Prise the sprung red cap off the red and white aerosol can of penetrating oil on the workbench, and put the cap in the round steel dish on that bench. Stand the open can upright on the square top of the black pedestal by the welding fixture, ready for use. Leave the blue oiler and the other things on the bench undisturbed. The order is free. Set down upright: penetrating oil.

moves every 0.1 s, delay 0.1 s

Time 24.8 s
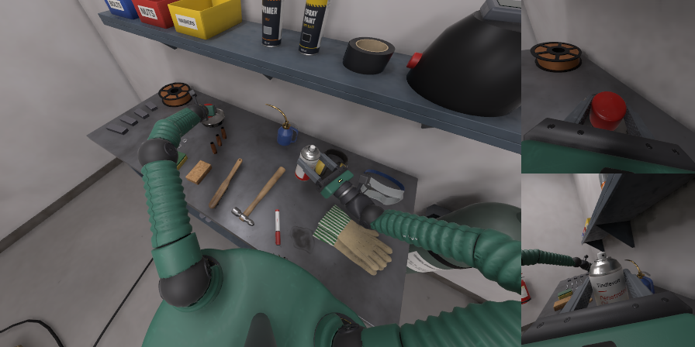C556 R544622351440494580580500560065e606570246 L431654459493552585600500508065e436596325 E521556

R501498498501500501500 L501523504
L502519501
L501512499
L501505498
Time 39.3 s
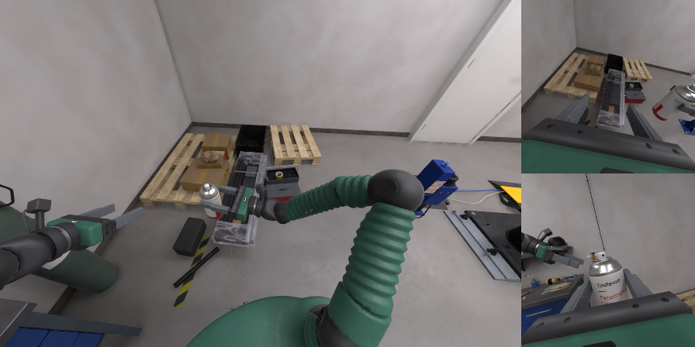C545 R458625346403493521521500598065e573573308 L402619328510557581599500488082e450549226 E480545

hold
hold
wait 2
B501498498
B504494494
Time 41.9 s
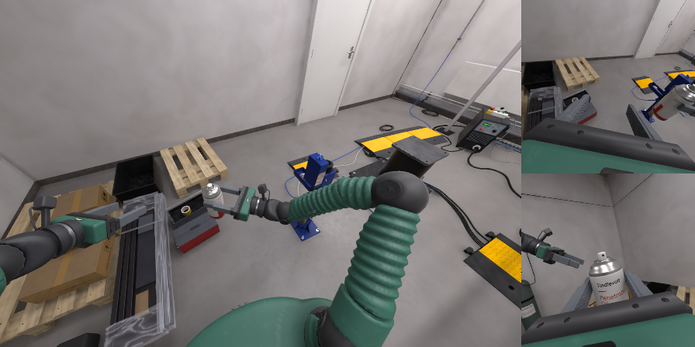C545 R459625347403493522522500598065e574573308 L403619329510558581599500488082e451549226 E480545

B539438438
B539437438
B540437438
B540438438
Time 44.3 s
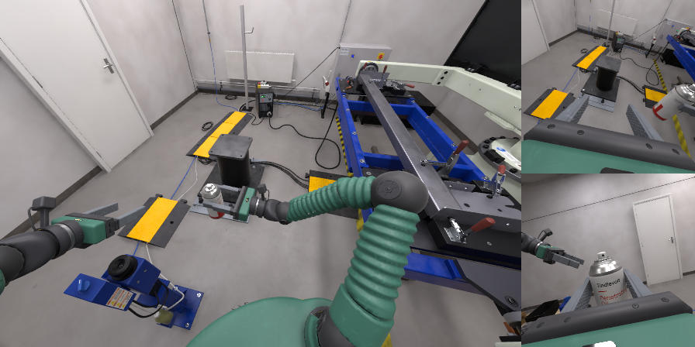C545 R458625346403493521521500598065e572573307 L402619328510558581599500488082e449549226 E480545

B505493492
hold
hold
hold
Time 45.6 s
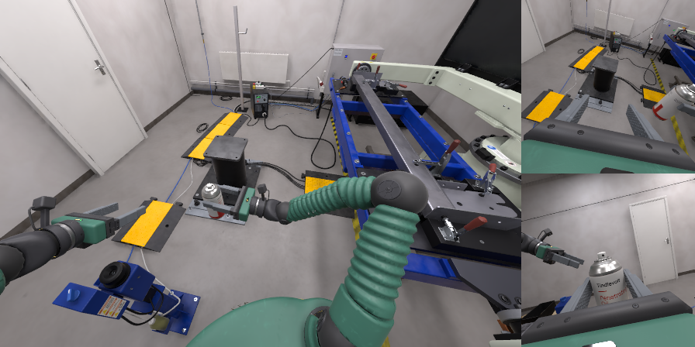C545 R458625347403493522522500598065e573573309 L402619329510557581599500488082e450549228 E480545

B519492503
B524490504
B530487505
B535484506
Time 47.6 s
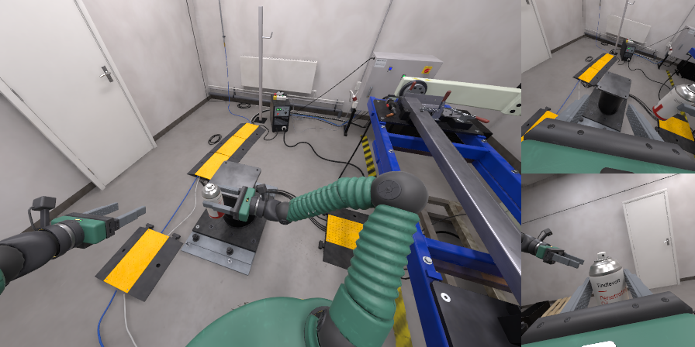C545 R458625346403493521522500598065e573573311 L402619328510558581599500488082e451549229 E480545

B558475509
B554476509
B551478508
B547480507
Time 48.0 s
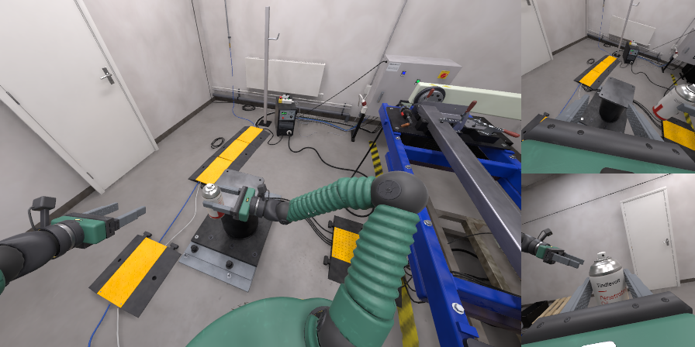C545 R458625346403493521522500598065e573573310 L402619328510558581599500488082e450549228 E480545

B542482507
B537484507
B533486506
B528488504
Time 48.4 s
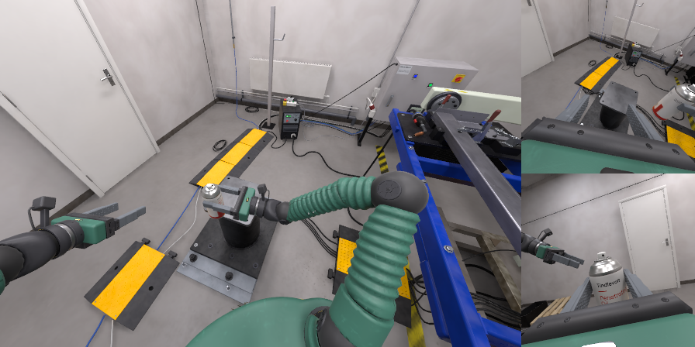C545 R458625346403493521521500598065e573573309 L402619328510558581599500488082e450549227 E480545

B522490503
B516493503
B510495502
B505498501
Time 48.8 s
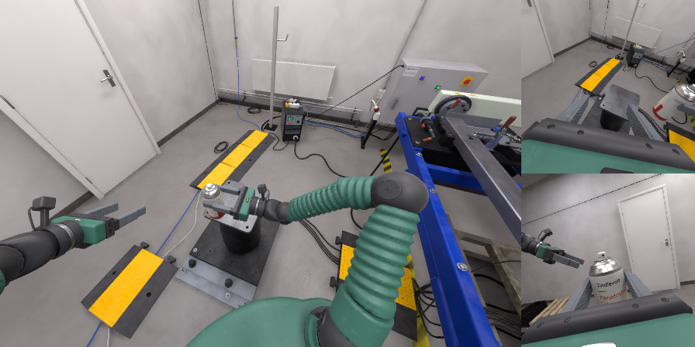C546 R458625346403493521521500598065e573573307 L402619328510558581599500488082e450549226 E480545

hold
hold
hold
hold
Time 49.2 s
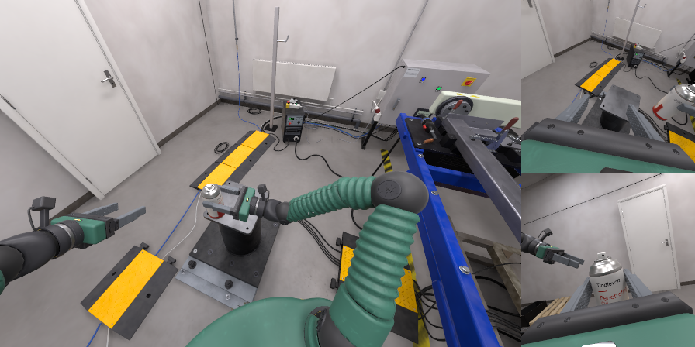C545 R458625347403493521522500598065e573573308 L402619328510557581599500488082e450549226 E480545

hold
R500499499 L500500499
R500503498e500506500 L500504498e499506501
R501510499e500513500 L500511498e500513500
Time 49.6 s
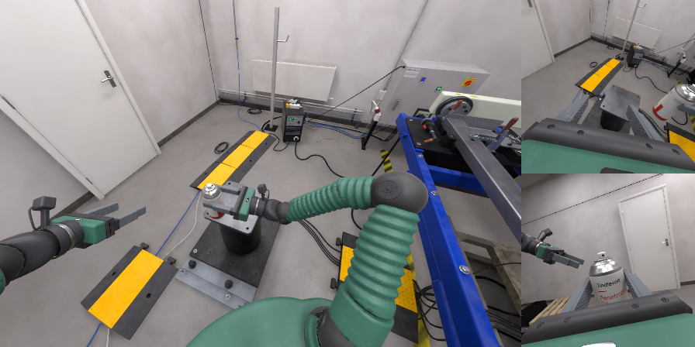C545 R458625347403493521522500598065e573574308 L402620329510557581599500488082e450549226 E480545

R501518499e500520501 L501518499e500519501
R500523499e500524504 L501523500e498521502
R500524499e500525504 L500525499e498521502
R500521499e500523502 L500521499e499521501
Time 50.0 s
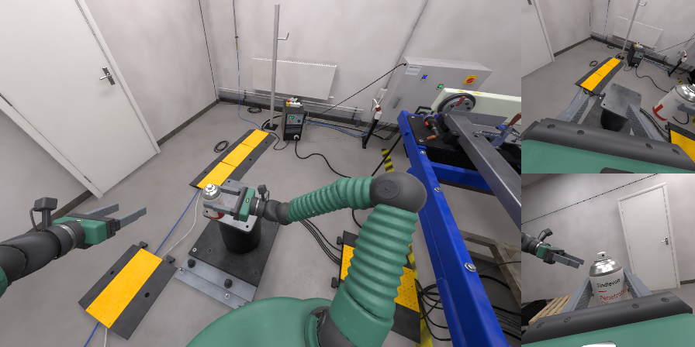C545 R458626347403493522522500598065e573576309 L402621329510557581599500488082e450550227 E480545

R500518498e500521500 L501518498e500521500
R501517498e500520499 L501517498e500521500
R501518499e500521500 L501519498e499521501
R500519499e500521501 L500520499e499521501
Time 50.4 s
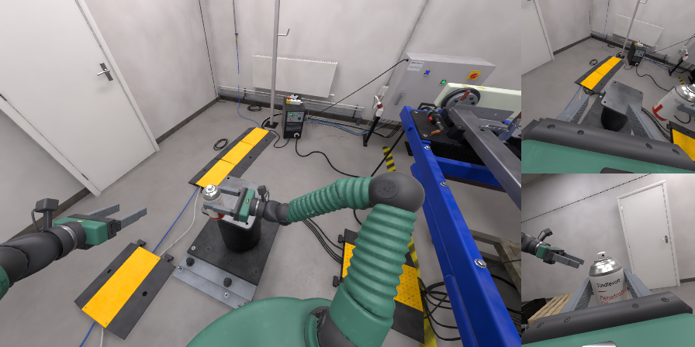C545 R458627347403493521522500598065e573576309 L402621328510557581599500488082e450550227 E480545

R500518499e500521500 L500519499e499521501
R500518499e500521500 L500519499e500521501
R500516499e500519498 L501516499e500521500
R501511499e499515496 L501511499e502520499
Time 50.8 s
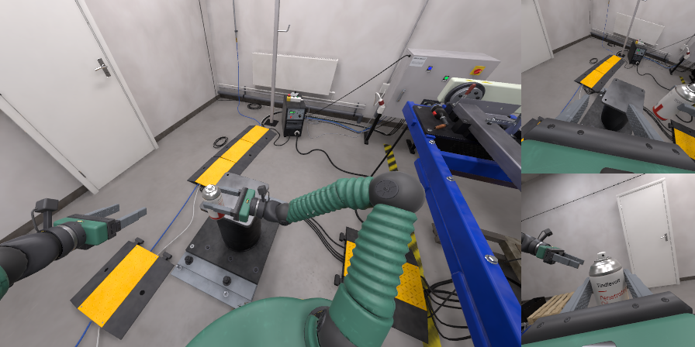C545 R458626347403493521522500598065e573575309 L402621329510557581599500488082e450550227 E480545

R501504499 L500504499
hold
hold
hold
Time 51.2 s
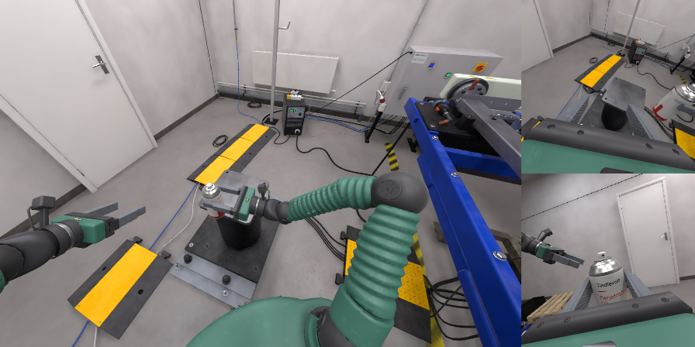C545 R458625347403493522522500598065e573573308 L402619329510557581599500488082e450549226 E480545

hold
R500505509500503500500
R501512521500506500500
R501520533500508500500
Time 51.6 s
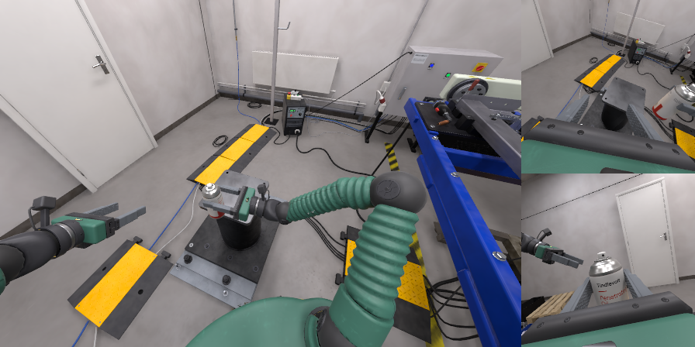C545 R458626348403493523523500597065e573574309 L402619329510557581599500488082e450549227 E480545

R502524540500510500500
R502526544500512500500
R502527545500513500500
R502528545500513500500
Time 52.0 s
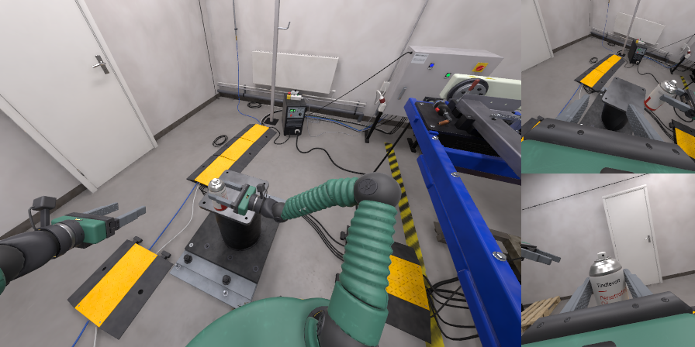C545 R458638367408492538538500592065e570588320 L402619329510557581599500488082e450549226 E480545

R502528545500513500500
R503528545499513499500
R503527545499512499500
R503527545500512500500
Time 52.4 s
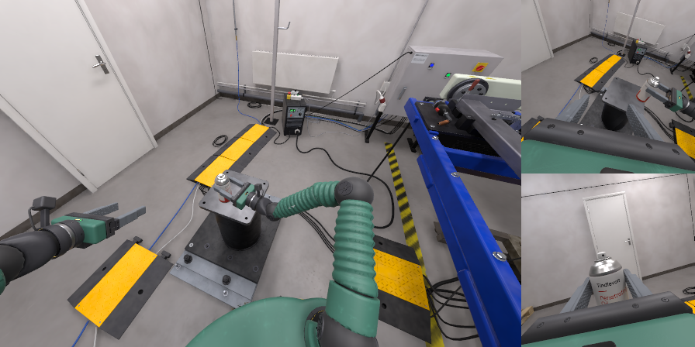C545 R459651387416493554554500584065e564601328 L402619328510558581599500488082e450549226 E480545

R503527546500513500500
R503527546500513500500
R503527545500513500500
R504527544500513500500
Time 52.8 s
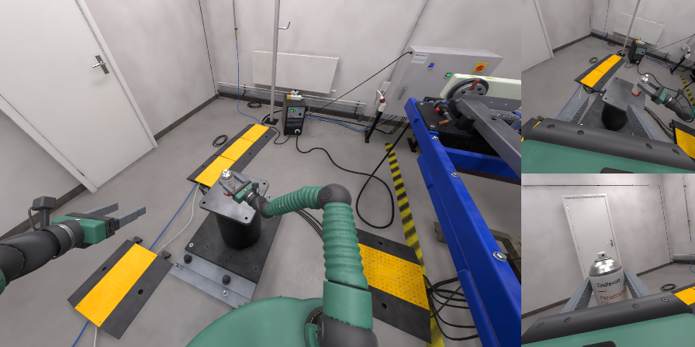C545 R459664407427492568568500573065e556615333 L402619328510558581599500488082e450549226 E480545

R504527544499513500500
R503529540499512500500
R503532533500510500500
R502535520500506500500
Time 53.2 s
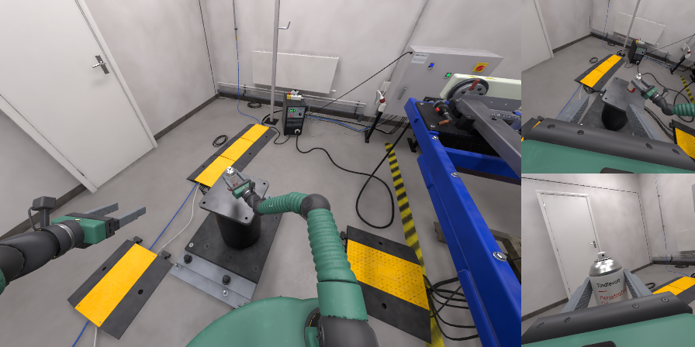C545 R460675423438492578579500562065e548627334 L402619328510558581599500488082e450549226 E480545

R502536509499503500500
R502531502
R501524500500501500500
R501518499
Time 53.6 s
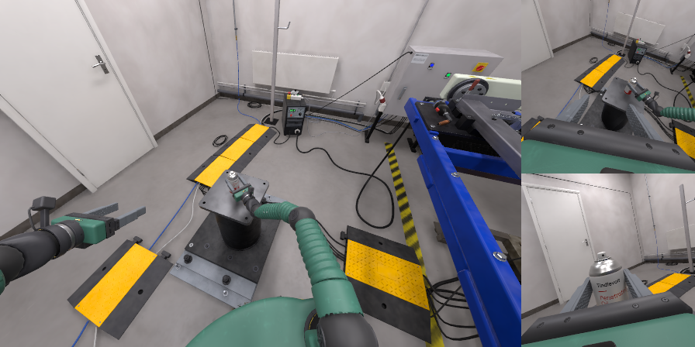C545 R461692429443493582582500557065e539645331 L402619328510558581599500488082e451549226 E480545

R500513499
R501506499
R500501499500500500530
hold
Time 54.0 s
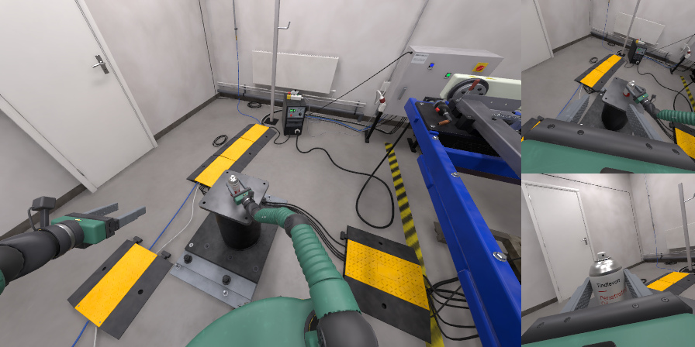C545 R461698429443493582582500557065e537650329 L402619328510557581599500488082e451549226 E480545

hold
R501499499
hold
hold
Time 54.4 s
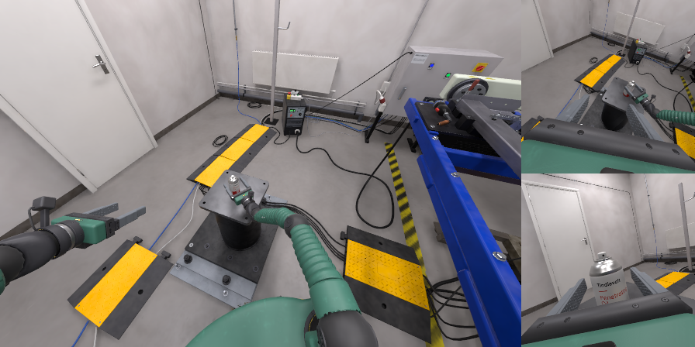C545 R461698429443493582582500557095e537650330 L402619328510557581599500488082e450549226 E480545

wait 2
R506497490499500499504
R514496480497500498500
R521494470495500497500
R525492464494500496500
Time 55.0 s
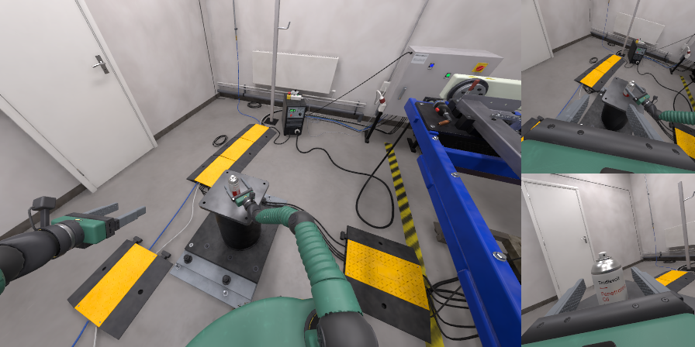C545 R465697424443497582582500557099e547641333 L402619328510557581599500488082e451549226 E480545

R525488462491499493500
R524484464488498491503
R521481468487497490500
R518480472486497490500
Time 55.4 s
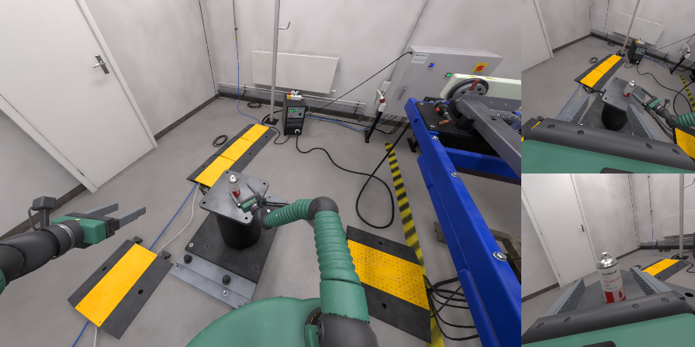C545 R474693410443512581582500557102e558625333 L402619328510557581599500488082e450549226 E480545

R516480474485497490500
R515481473486497490500e501438481
R514482475487497490500e487438477
R513483478488498491503e479443475
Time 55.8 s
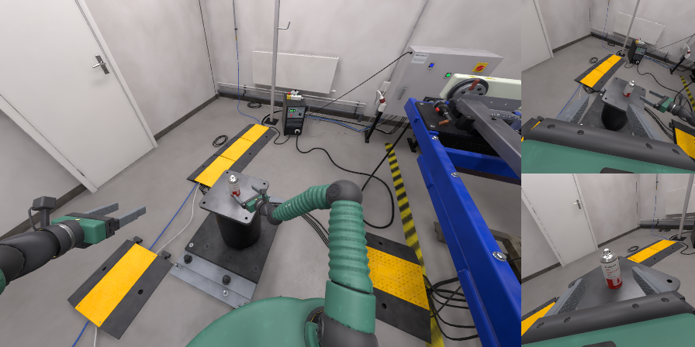C545 R481686399444536574579500561102e563599328 L402619329510557581599500488082e450549226 E480545

R512486483490499493500e484457477
R509490487493499495500e491472483
R505494493496500497500e495486491
Re497495497
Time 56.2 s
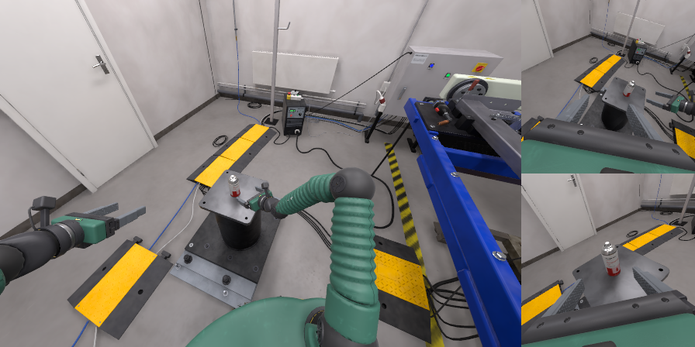C545 R487680391447552567578500563105e557579318 L402619329510557581599500488082e450549227 E480545

hold
hold
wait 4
R501498500
hold
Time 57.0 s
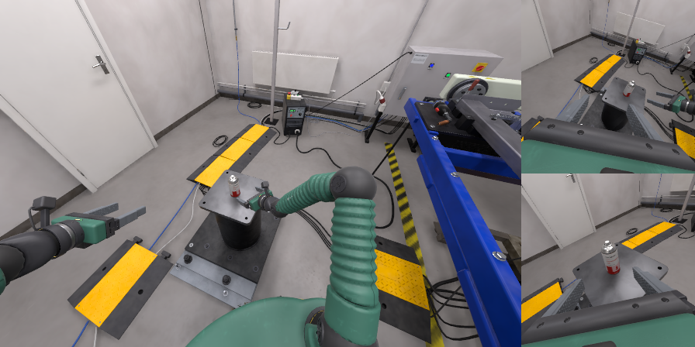C545 R486680391447553566578500562105e557579318 L402619329510557581599500488082e450549226 E480545

hold
R500499500
hold
hold
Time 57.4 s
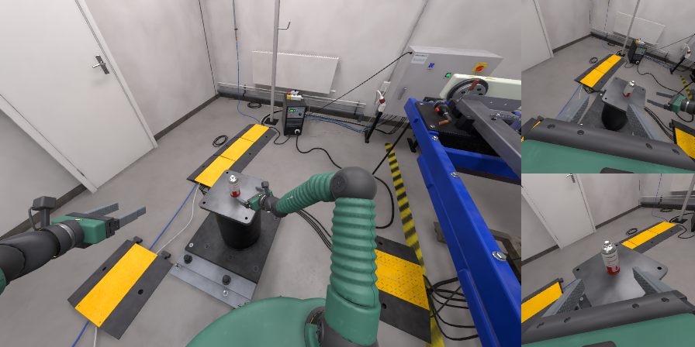C545 R487680392447553566578500562105e557579318 L402619329510557581599500488082e450549226 E480545

R500498499
hold
hold
hold
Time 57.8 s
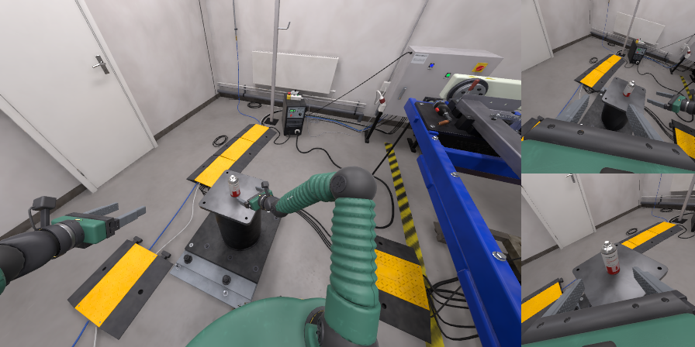C545 R486680391447553566578500562105e557579318 L402619329510557581599500488082e450549226 E480545

done
